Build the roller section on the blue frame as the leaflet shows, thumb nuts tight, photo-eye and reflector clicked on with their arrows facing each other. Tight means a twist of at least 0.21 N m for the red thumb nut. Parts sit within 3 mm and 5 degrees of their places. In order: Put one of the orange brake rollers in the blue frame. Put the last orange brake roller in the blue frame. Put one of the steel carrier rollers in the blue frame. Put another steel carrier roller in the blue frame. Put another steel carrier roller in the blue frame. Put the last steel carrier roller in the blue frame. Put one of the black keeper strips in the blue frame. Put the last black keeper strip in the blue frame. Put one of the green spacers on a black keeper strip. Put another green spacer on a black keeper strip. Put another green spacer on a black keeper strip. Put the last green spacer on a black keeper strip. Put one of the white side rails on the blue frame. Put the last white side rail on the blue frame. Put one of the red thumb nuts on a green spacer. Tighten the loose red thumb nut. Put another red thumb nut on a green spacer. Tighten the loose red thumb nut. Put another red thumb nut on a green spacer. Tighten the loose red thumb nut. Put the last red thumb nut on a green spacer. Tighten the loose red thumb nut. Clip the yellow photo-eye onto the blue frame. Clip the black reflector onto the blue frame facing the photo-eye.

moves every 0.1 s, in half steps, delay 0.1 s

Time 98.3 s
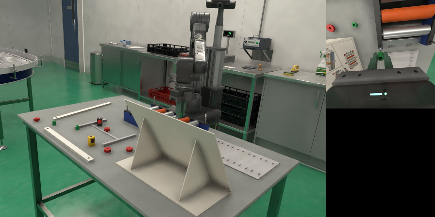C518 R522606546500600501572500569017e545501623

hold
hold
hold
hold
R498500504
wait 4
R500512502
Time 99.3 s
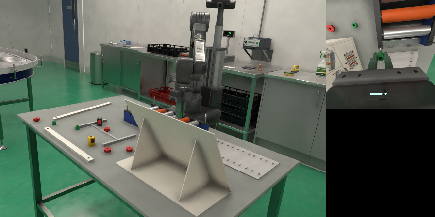C518 R522606546500600501572500569017e545501623

R500528502
R500528502
R500520502
R500518504500500500500
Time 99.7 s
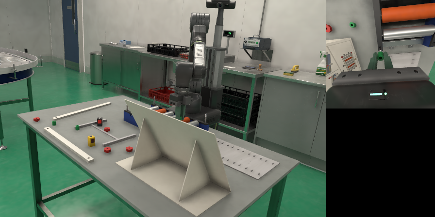C518 R522611546500600501572499569017e545502620

R498518504
R498520502
R500524502
R500534504
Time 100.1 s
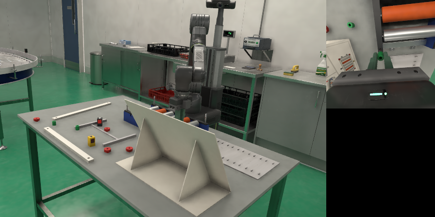C518 R522616546500600501572499569017e545504618

R500540504
R500536502
R500526502
R500512504
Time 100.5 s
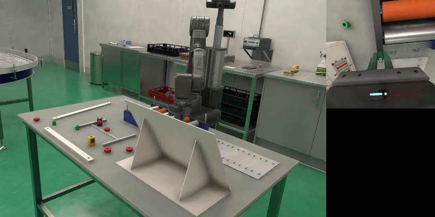C518 R522624546500600501572499569017e544507614

hold
hold
R500500502500500500515
hold
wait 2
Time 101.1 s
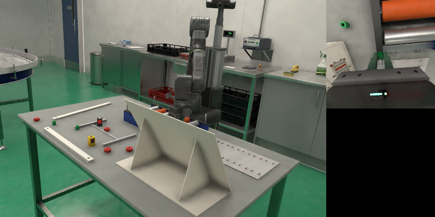C518 R522625546500600501572499569017e544507613

hold
hold
R498486502
R498466502
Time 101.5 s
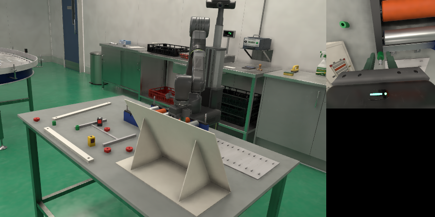C518 R522625546500600501572499569032e544507613

R498444504
R498426504
R486434503
R468458500
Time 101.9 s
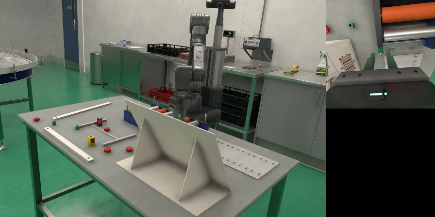C518 R521612546500600501572500569032e545503619

R442490499
R418514496
R404534497
R400542497498500500500
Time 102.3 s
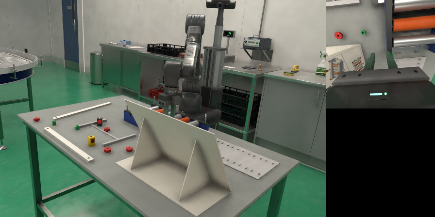C518 R507612545500600501572499569032e539504618

R410552498
R426564499
R450564498
R476550501
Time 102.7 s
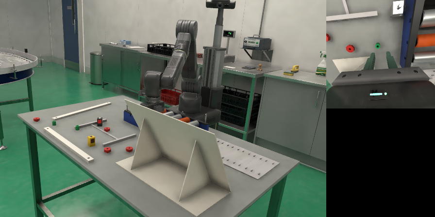C518 R489625544501600501572499569032e528512610

R492532502
R500516502
R500508502
hold
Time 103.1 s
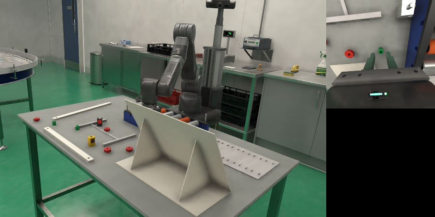C518 R487631544500600500572500569032e526516606

hold
hold
R502510504
R502522504
R500532504
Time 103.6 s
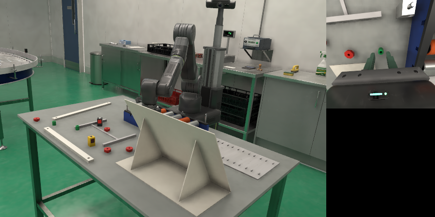C518 R487632544500600500572500569032e525517606

R500534502
R500528502
R500518502
R500508502
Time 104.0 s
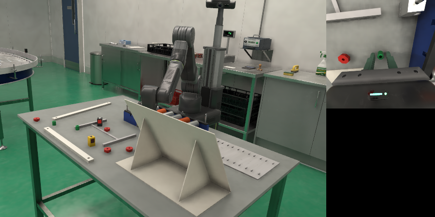C518 R487640544500600501572499569032e524520603

hold
hold
R500498504498500500474
hold
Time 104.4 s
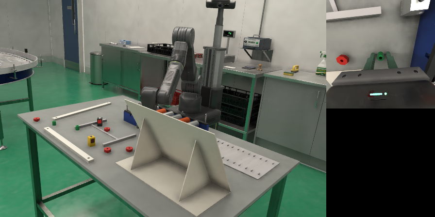C518 R487641544500600500572500569032e524520602

hold
hold
hold
hold
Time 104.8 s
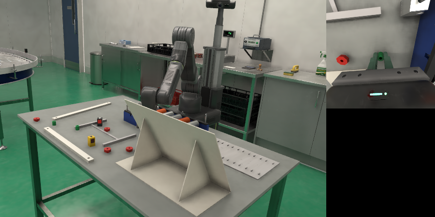C518 R487641544500600500572500569017e524520602

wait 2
R502478502
R506456506
R523436517
R545426528
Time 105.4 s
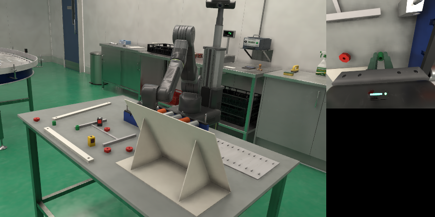C518 R487636544500600500572500569017e525518605

R568432537
R582446544
R588458548
R590464550
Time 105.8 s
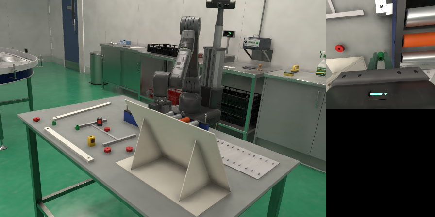C518 R501622551500600499572501569017e535506616

R590464550
R591464552
R593464552
R592464550
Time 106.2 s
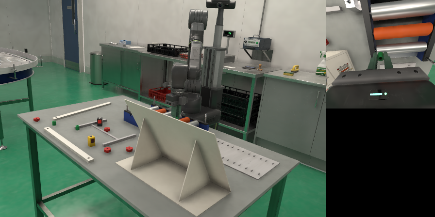C518 R521615562499600499572501569017e545497630

R590466550
R590466550
R590464550
R588466548
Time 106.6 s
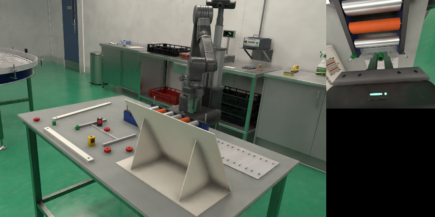C518 R539608572499600499572501569017e552491645

R576478540
R558492531
R533508518
R512518507
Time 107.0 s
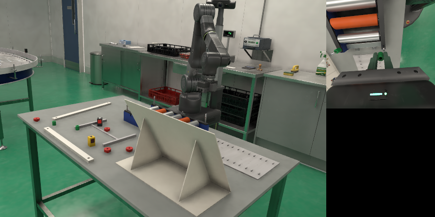C518 R558603582499600499572501569017e555489656

R502516500
R498506500
hold
hold
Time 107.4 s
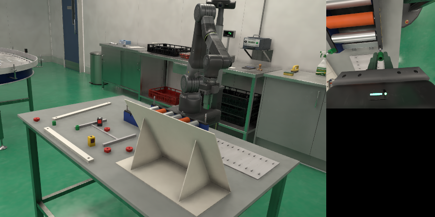C518 R559605582500600500572500569017e556489655

hold
hold
hold
R498500500
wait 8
R500514502
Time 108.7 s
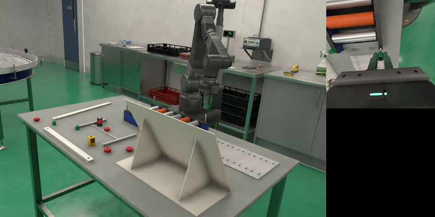C518 R559606582500600500572500569017e556489655

R500530502
R498530500
R498522500
R498518502
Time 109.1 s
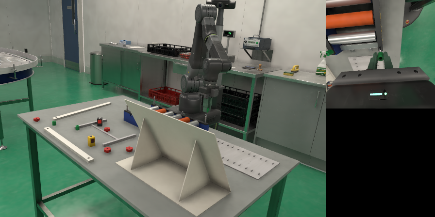C518 R559610582500600500572500569017e557490651

R500520502
R498522502
R498524502
R498534502
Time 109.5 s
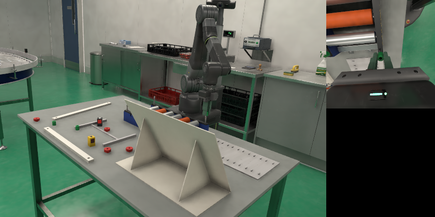C518 R559615582500600500572500569017e558491648

R500542500
R500538500
R498526502
R498514502
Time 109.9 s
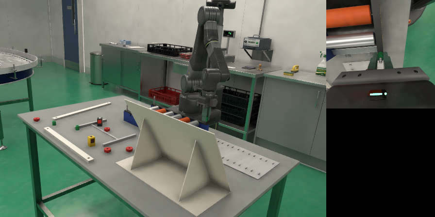C518 R559623582500600500572500569017e559493641

hold
hold
R498500502
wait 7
R498500502500500500516
hold
hold
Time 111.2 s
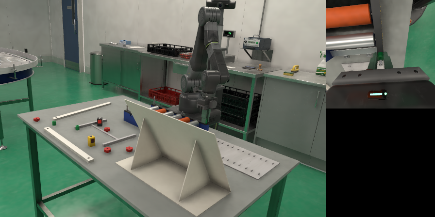C518 R559625582500600500572500569017e560494640

hold
hold
R500498500
R500494500
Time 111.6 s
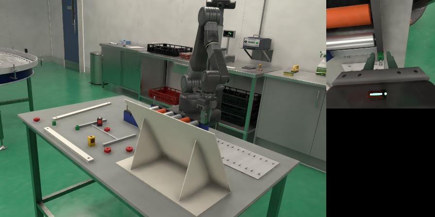C518 R559625582500600500572500569033e560494640

R500476502
R498456502
R498434502
R492426500500498500500
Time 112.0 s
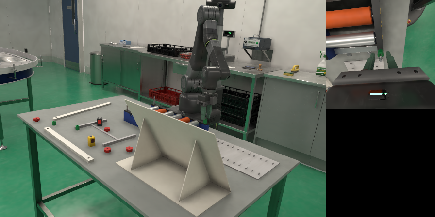C518 R559618582500600500572500569033e559492644

R470442503500496502500
R444464503500494502500
R416486504500490502500
R398502505500486504500
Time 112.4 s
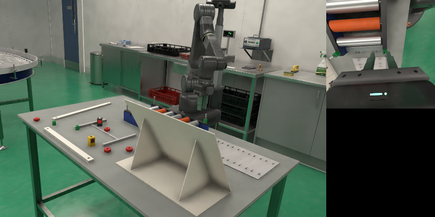C518 R551607582499600499569501572033e554489654

R390508505500486506500
R388510503500486506500
R390510505500486506500
R390510505500486506500
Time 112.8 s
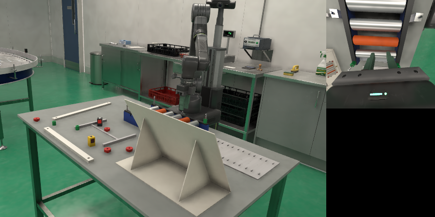C518 R527609583496600499561503579033e549490651

R388510505500486506500
R388510503500486506500
R388510503500486506500
R390510505500486506500
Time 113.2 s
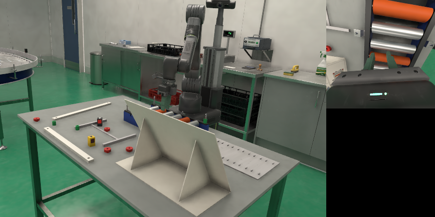C518 R503611584493600499552504585033e542492646

R390510505502486506500
R388510505502486506500
R388510505500486506500
R390510505500486506500
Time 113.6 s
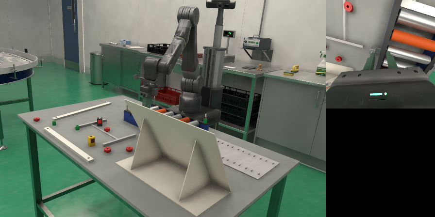C518 R479613585490600499543505590033e532495640

R390510503502486506500
R390510503502486506500
R390508505500486506500
R390508505500486506500
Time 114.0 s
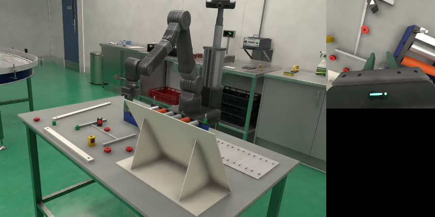C518 R454615585487599499533505594033e519500634

R392510505502486506500
R392510505502486506500
R392508505502486506500
R392508505502488506500
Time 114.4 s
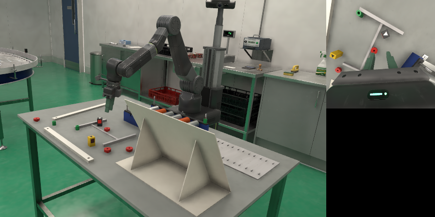C518 R430617586484599499522505597033e506508630

R392508505500488506500
R392508505502486506500
R392508505502486506500
R392508503502486506500
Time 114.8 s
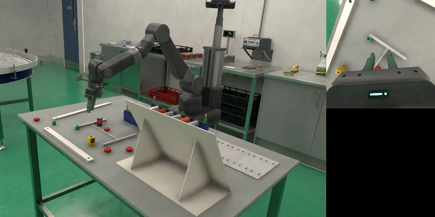C518 R406620587481598499512503599033e492518627

R392508505502486506500
R392508505502486506500
R392508505502488506500
R396510505502488506500
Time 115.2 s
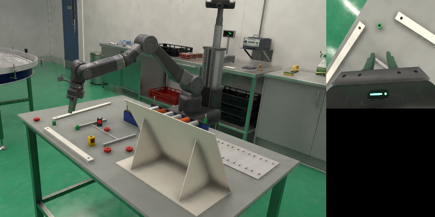C518 R382622588478597499502502600033e477533625

R404516503502488506500
R420524502502490506500
R450530502500494504500
R478528501
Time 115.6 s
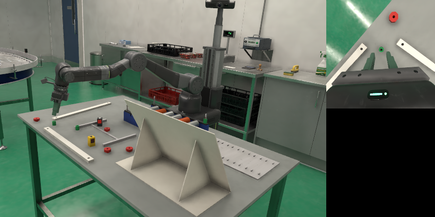C518 R362627588475597499494500600033e464556623

R496518500500498502500
R502512500
hold
hold
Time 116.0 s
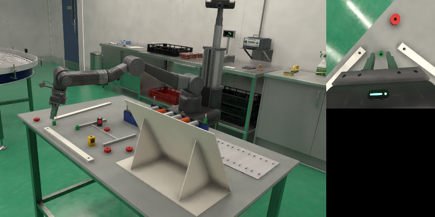C518 R361631588475597498492500600033e461563622

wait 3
R504496500
R506496500
hold
R504498500
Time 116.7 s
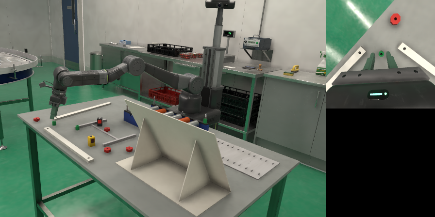C518 R361631588474597498492500600033e462562622

hold
hold
R504510502
R504522502
R502532502
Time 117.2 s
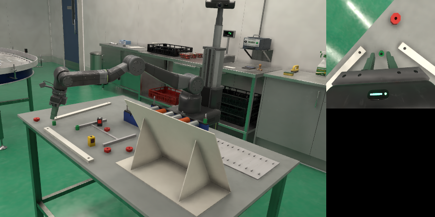C518 R361631588474597498492500600033e462562622

R502534502
R502528502
R504518500
R504510500
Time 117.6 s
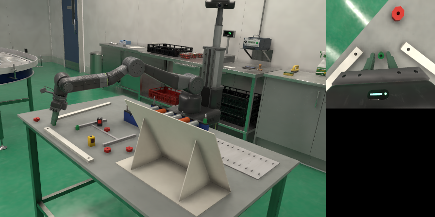C518 R361639588474597498492500600033e461564622

hold
hold
R502498500500502500473
hold
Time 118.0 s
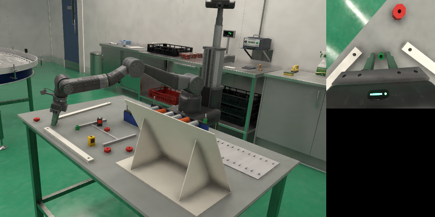C518 R361640588474597498493500600033e461565622

hold
hold
hold
hold
R504476500
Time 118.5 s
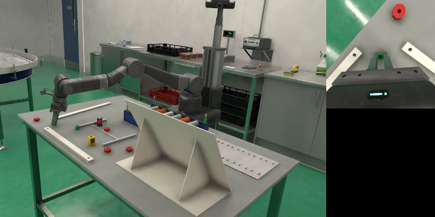C518 R361640588475597498493500600016e461565622

R510454502
R530434509
R555428515
R579434522
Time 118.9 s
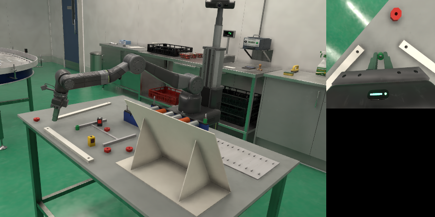C518 R364632589474597498493500600016e464557623

R595450528
R604460531
R606466531
R604470531
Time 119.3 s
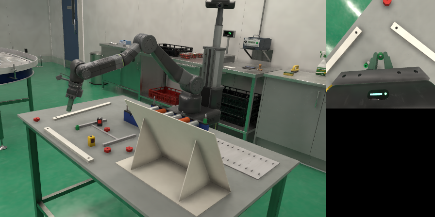C518 R383621594474596498493500600016e478530629

R604470531
R604468531
R606468531
R606470531
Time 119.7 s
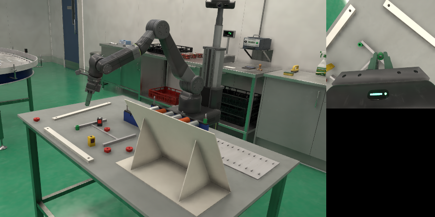C518 R405614601474596498493500600016e494512635

R604470531
R604468531
R604468531
R604470531
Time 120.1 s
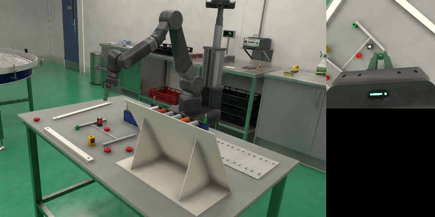C518 R428607608474597498493500600016e511499644

R599472529
R585480526
R567492521
R539510512
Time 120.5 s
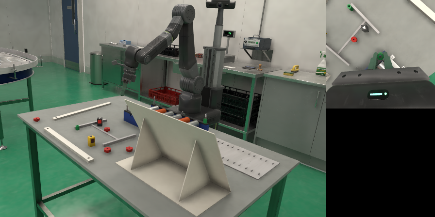C518 R449602614474596498493500600016e528491655

R516520503
R504516500
hold
hold
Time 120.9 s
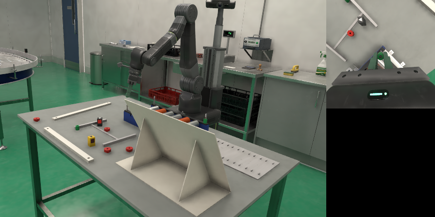C518 R454605616474597499493500600016e530491656

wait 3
R498500500
hold
hold
R500500502
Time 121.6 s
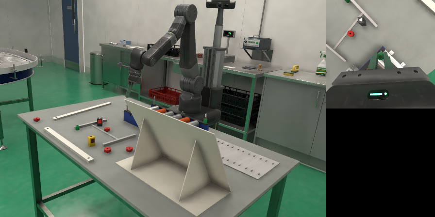C518 R454605616474597498493500600016e529491655

hold
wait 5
R502514502
R502530502
R500530502
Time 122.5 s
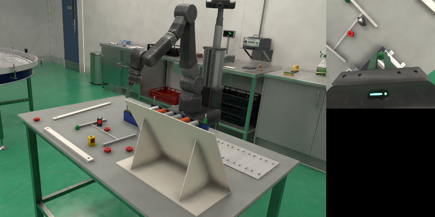C518 R454606616474597498493500600016e529491655

R500522502
R502518502
R502520502
R502522502
